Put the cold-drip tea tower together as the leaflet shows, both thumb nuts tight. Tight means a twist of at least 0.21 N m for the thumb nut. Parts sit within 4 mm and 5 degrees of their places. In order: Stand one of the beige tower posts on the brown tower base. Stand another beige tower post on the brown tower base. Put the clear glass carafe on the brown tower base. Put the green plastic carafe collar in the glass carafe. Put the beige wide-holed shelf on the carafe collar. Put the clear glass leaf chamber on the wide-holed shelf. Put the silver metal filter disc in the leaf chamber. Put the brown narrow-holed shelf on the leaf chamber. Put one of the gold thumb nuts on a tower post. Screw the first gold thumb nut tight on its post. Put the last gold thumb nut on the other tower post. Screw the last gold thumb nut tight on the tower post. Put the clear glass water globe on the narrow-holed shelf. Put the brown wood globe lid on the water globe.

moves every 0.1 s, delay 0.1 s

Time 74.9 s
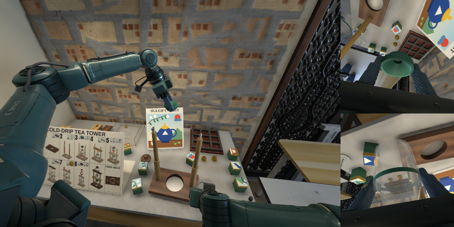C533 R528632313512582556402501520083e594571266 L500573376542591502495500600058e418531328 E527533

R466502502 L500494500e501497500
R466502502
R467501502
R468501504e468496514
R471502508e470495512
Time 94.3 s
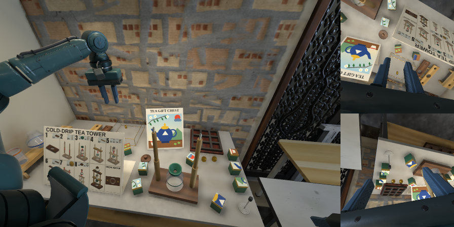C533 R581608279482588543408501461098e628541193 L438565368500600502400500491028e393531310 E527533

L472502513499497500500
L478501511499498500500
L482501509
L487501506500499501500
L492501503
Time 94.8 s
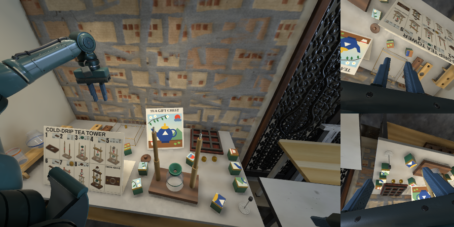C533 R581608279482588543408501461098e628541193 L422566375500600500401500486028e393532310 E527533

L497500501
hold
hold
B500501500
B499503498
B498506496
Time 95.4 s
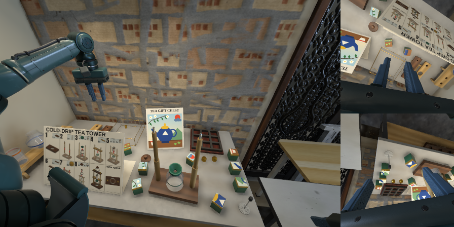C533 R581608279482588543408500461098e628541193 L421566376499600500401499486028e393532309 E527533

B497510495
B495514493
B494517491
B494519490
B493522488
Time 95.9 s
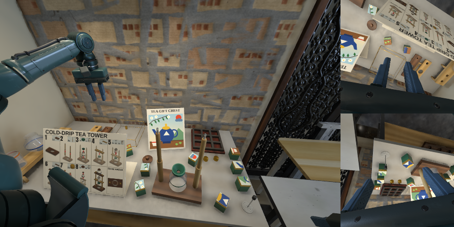C533 R581608279482588543408500461098e628541193 L421566376499600500401499486028e393532309 E527533

B492525487
B491528485
B491530484
B490532483
B490533482
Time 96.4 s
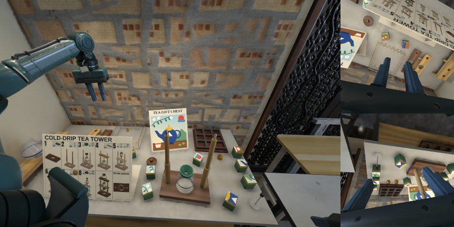C533 R581608279482588543408501461098e630541194 L421566376499600500401499486028e394532309 E527533

B489535481
B489536481
B488537480
B488538480
B488539480
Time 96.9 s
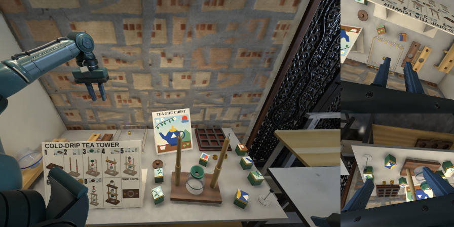C533 R581608279482588543408501461098e631541194 L421566376499600500401499486028e394532308 E527533

B488539480
B488538479
B488537479
B489537480
B489536481
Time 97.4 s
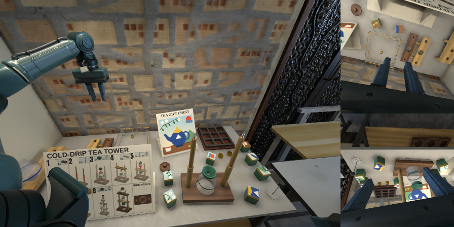C533 R581608279482588543408501461098e631541194 L421566376499600500401499486028e394532308 E527533

B489535482
B490533483
B491530484
B491528485
B491526486
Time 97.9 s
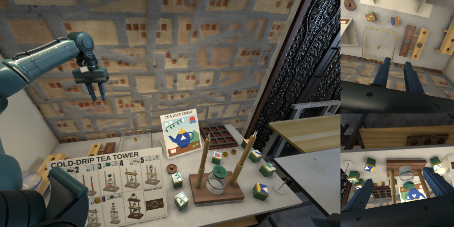C533 R582608279482588543408501462098e630541193 L421566376499600500401499486028e394532309 E527533

B492524487
B493521489
B495517491
B496514492
B496511493
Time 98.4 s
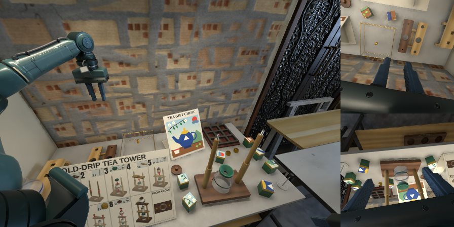C533 R582608279483588543408501462098e629541193 L421566376499600500401499486028e393532309 E527533

B497508496
B498505498
hold
hold
hold
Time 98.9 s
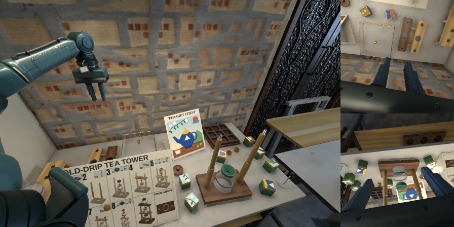C533 R582608279482588543408501461098e628541193 L421566376499600500401499486028e393532309 E527533

hold
hold
L498502500
L497505499
L494511499
L491516499
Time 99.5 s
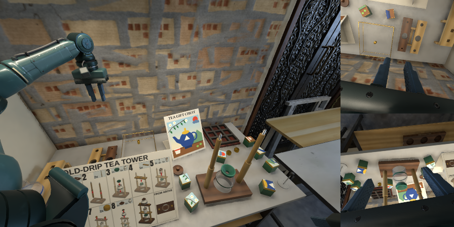C533 R581608279482588543408501461098e628541193 L420567376499600500401499486028e392532309 E527533

L489521498500499500500
L487525497
L484530496
L482534496500499500500
L481536496
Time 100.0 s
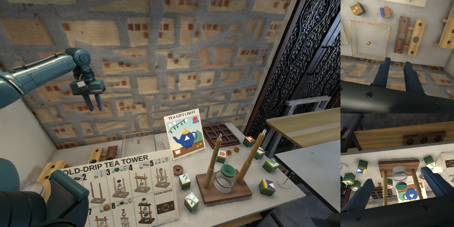C533 R581608279482588543408501461098e628541193 L414579374499600500401499485028e388537305 E527533

L481536497500499500500
L481537497
L480537498500499499500
L479536498
L479535497501499500500
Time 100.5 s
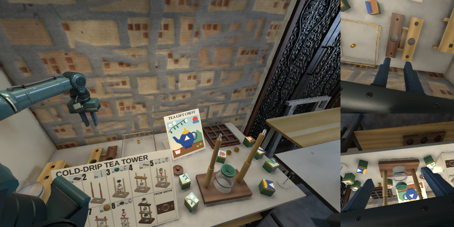C533 R581608279482588543408501461098e628541193 L403600373500600500401500483028e384542300 E527533

L480536496
L482536497500499500500
L487533498
L492529498500499500500
L495527498
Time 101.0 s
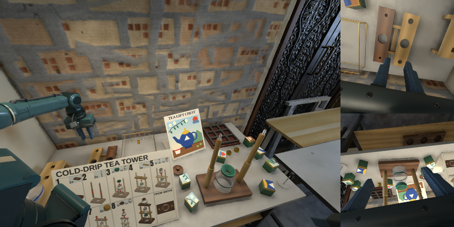C533 R582608279482588543408501461098e628541193 L393620371500600500402500481028e384544299 E527533

L496525498
L497525499
L499525499
L499526499
L500526500
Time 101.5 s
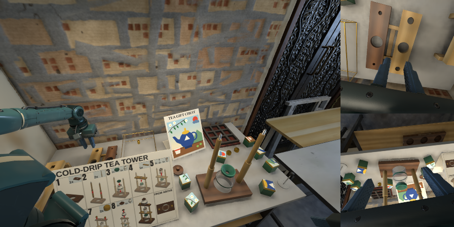C533 R581608279482588543408501461098e628541193 L391634370500600500402500481028e386545303 E527533

L500526501
L500526501
L500526500
L501526500
L501523500
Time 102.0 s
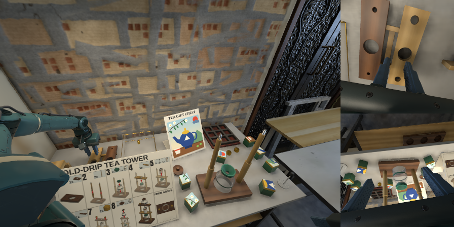C533 R581608279482588543408501461098e628541193 L391649370500600500402500480028e392550309 E527533

L500518500
L499512500
L500507500
L500503501
hold
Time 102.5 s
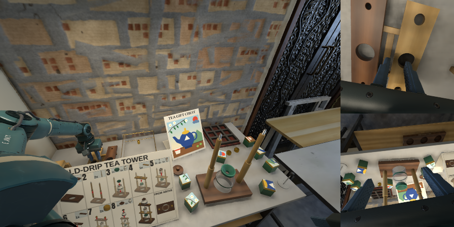C533 R581608279482588543408501461098e628541193 L391658370500600500402500481028e396554313 E527533

hold
hold
L500501500
L500504500
L501506500
L501507500
